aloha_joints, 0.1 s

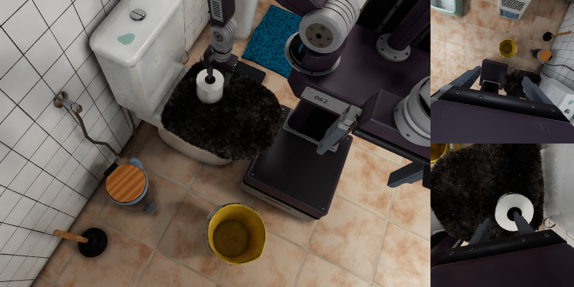R joints 98 73 118 1 -11 -99, 22 -455 578, 0 0 -100, 0 -100 0, 58. L joints -35 38 27 0 114 35, 402 -58 1117, 0 0 -100, 0 -100 0, 110. Torso joints 575. Camera 661 -218 1566, -37 -12 -92, -44 89 6
[-0.616, 0.671, 0.478, 0.002, 1.992, 0.615, 1.00, 1.709, 1.275, 2.055, 0.019, -0.189, -1.727, 0.53, 0.575]

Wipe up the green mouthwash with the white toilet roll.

[-0.616, 0.671, 0.479, 0.001, 1.992, 0.615, 1.00, 1.707, 1.296, 2.043, 0.017, -0.202, -1.724, 0.53, 0.575]
